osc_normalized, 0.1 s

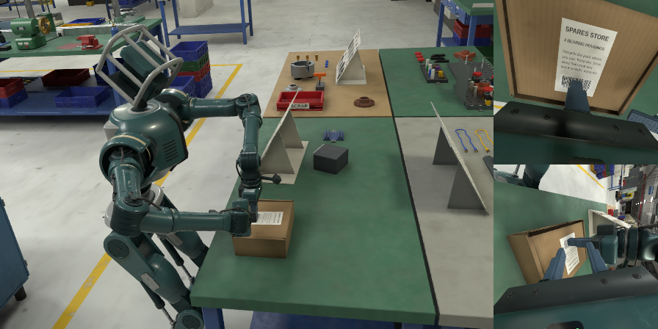R 395 -180 145, -9 88 -46, -9 46 88, 40. L 407 -94 85, 0 0 -100, -2 -100 0, 0. Base. Camera 693 -1423 986, -19 87 -46, 98 18 -8

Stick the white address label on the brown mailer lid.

[0.000, 0.000, 0.000, 0.000, 0.000, 0.000, 0.27, -0.001, 0.000, 0.026, 0.000, 0.000, 0.000, 1.00, 0.000, 0.000, 0.000]
